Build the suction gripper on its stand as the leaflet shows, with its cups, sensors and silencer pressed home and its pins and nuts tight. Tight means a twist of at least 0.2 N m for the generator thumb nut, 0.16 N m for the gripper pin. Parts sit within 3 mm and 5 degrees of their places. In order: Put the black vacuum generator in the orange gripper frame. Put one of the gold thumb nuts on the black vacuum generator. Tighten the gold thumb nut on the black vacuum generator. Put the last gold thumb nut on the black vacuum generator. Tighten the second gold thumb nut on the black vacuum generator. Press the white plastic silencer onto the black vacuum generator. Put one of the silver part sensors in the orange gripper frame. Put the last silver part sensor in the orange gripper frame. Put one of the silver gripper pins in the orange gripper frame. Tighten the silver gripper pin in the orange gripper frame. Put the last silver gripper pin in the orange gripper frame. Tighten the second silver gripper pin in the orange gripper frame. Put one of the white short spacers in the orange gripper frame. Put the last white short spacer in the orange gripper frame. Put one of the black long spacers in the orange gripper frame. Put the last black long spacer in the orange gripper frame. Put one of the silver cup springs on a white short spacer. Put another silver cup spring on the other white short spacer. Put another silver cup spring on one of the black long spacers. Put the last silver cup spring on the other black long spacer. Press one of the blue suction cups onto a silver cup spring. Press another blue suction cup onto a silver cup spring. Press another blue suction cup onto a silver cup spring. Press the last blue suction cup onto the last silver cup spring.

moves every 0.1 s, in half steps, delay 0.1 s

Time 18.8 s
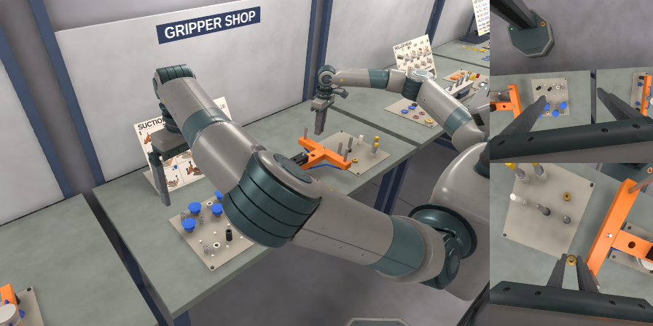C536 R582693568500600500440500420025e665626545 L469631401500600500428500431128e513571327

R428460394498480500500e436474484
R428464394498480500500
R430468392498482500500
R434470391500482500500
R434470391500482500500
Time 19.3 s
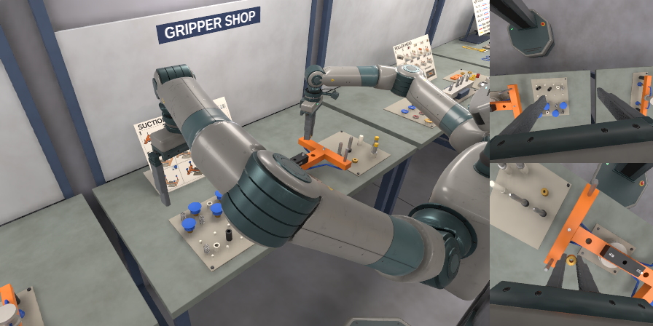C536 R566685545501600500452500412025e652621541 L469631401500600500428500431128e512571327

R435474389500482502500
R435480389498480502500
R436486391498480500500e422486462
R435490395500480500500
R439500408500482500500
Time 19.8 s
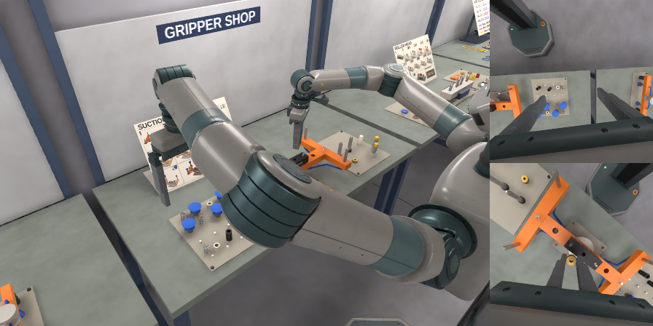C536 R551680521501600500466500406025e636617535 L469631401500600500428500431128e513571327

R447510423500482502500
R463522447498482502500
R479526468500482502500
R492518486
hold
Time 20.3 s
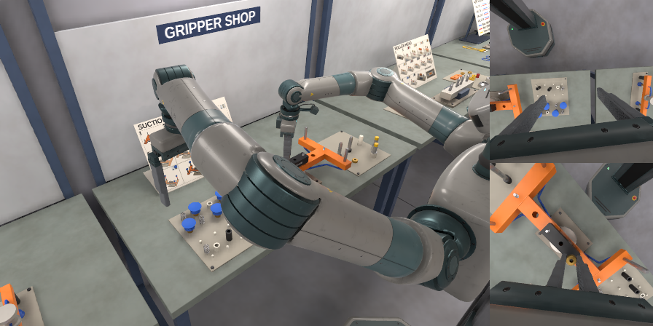C536 R541684507501600500479500402025e624618528 L469631401500600500428500431128e513571327

R502500498
hold
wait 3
R504498501
R506498501
hold
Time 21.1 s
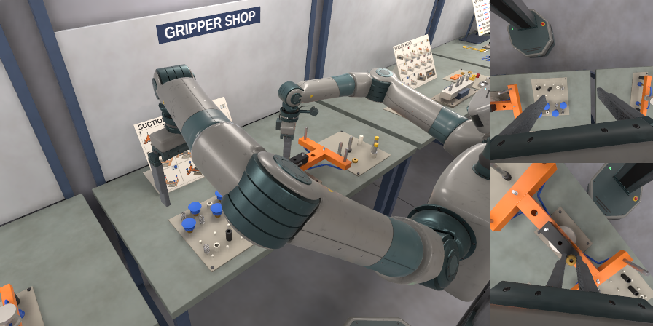C536 R540685507500600500480500402025e623619528 L469631401500600500428500431128e513571327

hold
hold
R502502498
R502506498
R502512498
R502514498
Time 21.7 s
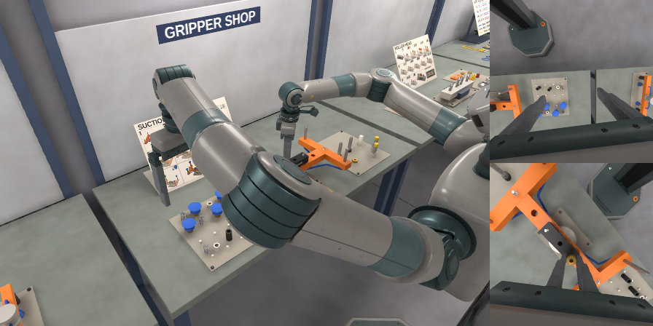C536 R541685507500600500480500402025e623619528 L469631401500600500428500431128e513571327

R502518498
R502520500
R502516500
hold
hold
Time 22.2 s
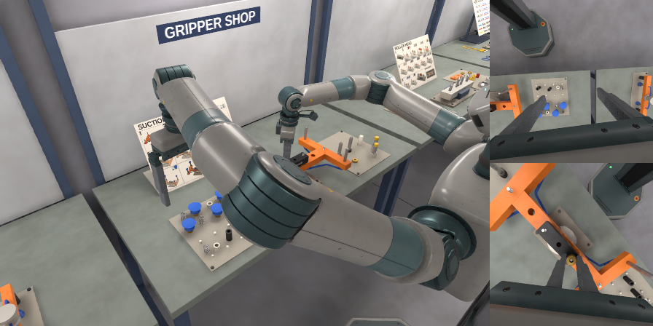C536 R541689507500600500480500402025e623621529 L469631401500600500428500431128e513571327

hold
R502504500500546500500
R502504500500592500500
R502504500500624500500e498492498
R502506500500632500500e500488498
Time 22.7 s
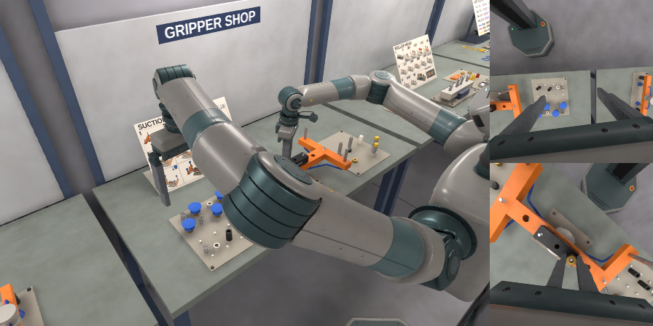C536 R541689507500600500458500409025e623621528 L469631401500600500428500431128e513571328

R504506501500636500500
R504506501500636500500
R504506501500636500500
R504504501500636500500
R504504501500636500500e497486493
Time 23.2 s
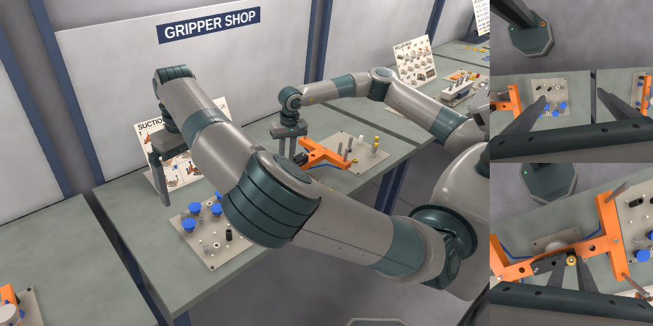C536 R540689507500600500401500489025e623618528 L469631401500600500428500431128e513571327

R504504501500638500500
R504504501500638500500
R504504501500636500500
R504504501500636500500
R504504501500636500500e495482493
